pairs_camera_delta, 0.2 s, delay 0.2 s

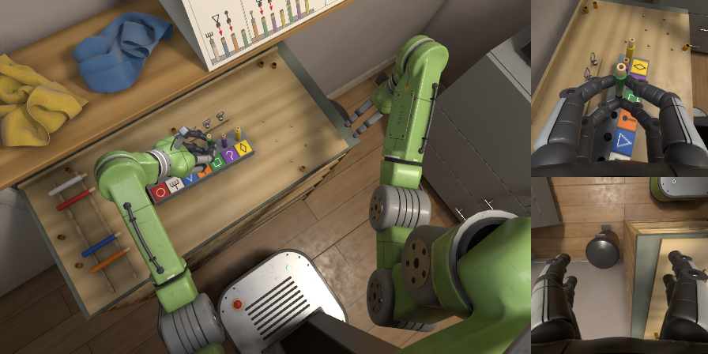R 295 -168 924, -8 27 96, -83 52 -21, 126, tips 18 -74 147, 18 74 147, -18 74 147, -18 -74 147. L -147 -73 823, 46 -29 84, 70 70 -14, 9, tips 18 13 146, 18 -12 146, -18 -4 146, -18 7 146. Base. Camera 894, 8 -27 -96

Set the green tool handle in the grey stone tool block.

R: position x=+0 y=+0 z=+0 | L: position x=-4 y=+5 z=+10 rotation rx=+0.2 ry=+0.9 rz=-0.2 grip=-9 thumb thumb_x=+0 thumb_y=-8 thumb_z=-4 index index_x=+0 index_y=+12 index_z=-5 middle middle_x=+0 middle_y=+12 middle_z=-6 ring ring_x=+0 ring_y=-12 ring_z=-6 | base forward=+0 left=+0 turn_left=+0.0
